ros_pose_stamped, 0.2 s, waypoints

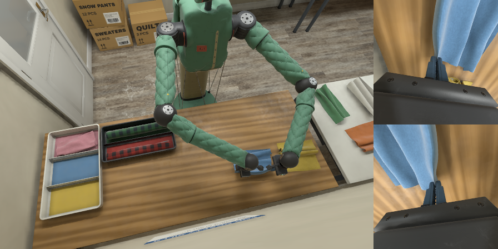R 902 41 70, 0 0 -100, 99 -15 0, 4. L 934 248 71, 1 0 -100, -99 16 -1, 4. Base. Camera 1083 -339 1272, -42 9 -90, 21 98 1
right_pose: {position: {x: 0.9019, y: 0.0414, z: 0.0705}, orientation: {x: 0.759, y: 0.651, z: 0.000, w: 0.001}}
right_gripper: {position: 0.0040}
left_pose: {position: {x: 0.9343, y: 0.2479, z: 0.0706}, orientation: {x: -0.650, y: 0.760, z: -0.003, w: 0.003}}
left_gripper: {position: 0.0038}
base: {forward: 0.0000, left: 0.0000, turn_left: 0.000}

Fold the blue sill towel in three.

right_pose: {position: {x: 0.8980, y: 0.0423, z: 0.1069}, orientation: {x: 0.757, y: 0.654, z: -0.001, w: 0.001}}
right_gripper: {position: 0.0043}
left_pose: {position: {x: 0.9275, y: 0.2484, z: 0.1078}, orientation: {x: -0.653, y: 0.757, z: -0.002, w: 0.002}}
left_gripper: {position: 0.0042}
